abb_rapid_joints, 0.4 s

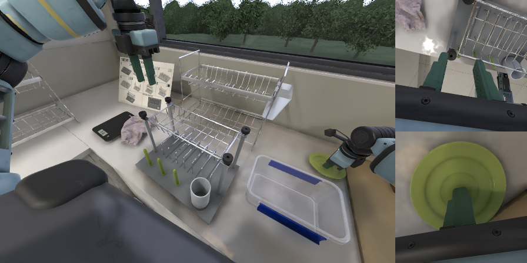R joints 101 29 -83 48 76 -73 -40, 693 -317 869, 20 -2 -98, 85 -49 19, 0. L joints 148 57 -98 93 111 -110 35, 463 359 1196, 0 0 -100, -7 -100 0, 38. Torso joints 437. Base. Head 26 43. Camera 170 37 1354, 65 33 -68, 45 -90 0
T_ROB_R: MoveAbsJ [101.1,28.7,-83.5,48.3,76.3,-73.0,-39.8], vmax, fine, tool0;
T_ROB_R: g_MoveTo 0.0;
T_ROB_L: MoveAbsJ [148.1,57.2,-97.6,93.5,110.9,-110.5,34.6], vmax, fine, tool0;
T_ROB_L: g_MoveTo 38.4;
Set_torso [437.3];
Set_base [0.0,0.0,0.0];
Set_head [26.5,43.1];

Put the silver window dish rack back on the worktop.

T_ROB_R: MoveAbsJ [102.0,27.4,-86.1,50.0,77.6,-72.5,-36.3], vmax, fine, tool0;
T_ROB_L: MoveAbsJ [148.1,57.1,-97.5,93.4,110.9,-110.5,34.6], vmax, fine, tool0;
Set_base [0.0,-0.1,0.0];
